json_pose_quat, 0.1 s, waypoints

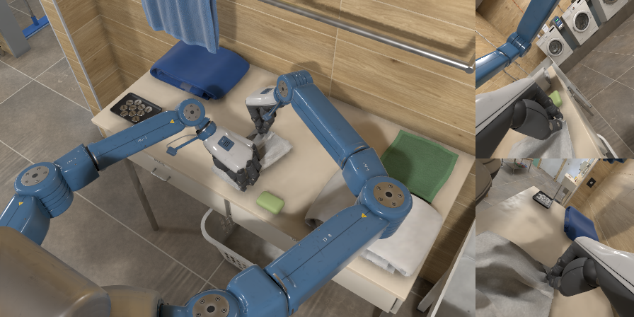R 803 -487 914, -3 -3 -100, 82 57 -4, 0, tips 17 62 176, 30 69 177, 5 74 178, -18 71 173, -39 73 155. L 595 -381 915, -8 -22 -97, 71 67 -20, 0, tips 20 -56 177, 31 -73 179, 5 -73 178, -18 -70 173, -39 -73 155. Camera -199 -312 2051, 62 -5 -79, -16 -98 -7
{"right": {"position": [0.803, -0.487, 0.914], "rotation": [0.008, -0.463, -0.886, 0.020], "gripper": 0.000, "thumb": [0.017, 0.062, 0.176], "index": [0.030, 0.069, 0.177], "middle": [0.005, 0.074, 0.178], "ring": [-0.018, 0.071, 0.173], "little": [-0.039, 0.073, 0.155]}, "left": {"position": [0.595, -0.381, 0.915], "rotation": [0.007, 0.387, 0.915, -0.115], "gripper": 0.000, "thumb": [0.020, -0.056, 0.177], "index": [0.031, -0.073, 0.179], "middle": [0.005, -0.073, 0.178], "ring": [-0.018, -0.070, 0.173], "little": [-0.039, -0.073, 0.155]}}

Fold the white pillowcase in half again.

{"right": {"position": [0.807, -0.481, 0.918], "thumb": [0.025, 0.089, 0.164], "index": [0.028, 0.055, 0.172], "middle": [0.006, 0.067, 0.174], "ring": [-0.018, 0.070, 0.173]}, "left": {"position": [0.596, -0.381, 0.914], "rotation": [0.002, 0.387, 0.915, -0.114], "thumb": [0.024, -0.086, 0.165], "index": [0.028, -0.054, 0.171], "middle": [0.006, -0.064, 0.174], "ring": [-0.018, -0.071, 0.173]}}
